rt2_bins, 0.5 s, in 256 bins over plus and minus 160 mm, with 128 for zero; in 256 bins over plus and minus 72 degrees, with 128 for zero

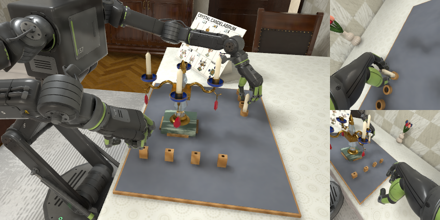R 410 -345 217, -8 26 -96, 83 56 9, 26, tips 16 18 106, 16 75 107, 6 43 74, -10 40 66, -22 39 60. L 678 188 88, 0 0 -100, -90 44 0, 17, tips 15 -30 124, 23 -62 125, 6 -62 125, -10 -40 66, -21 -39 60. Base. Camera 624 -777 616, -24 80 -54, 95 30 1

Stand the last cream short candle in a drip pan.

0 128 128 128 128 128 128 185 128 128 128 128 128 128 128 128 128 128 128 128 128 128 128 128 128 128 128 128 128 234 128 125 128 128 130 128 128 131 128 128 128 128 128 128 127 128 128 128
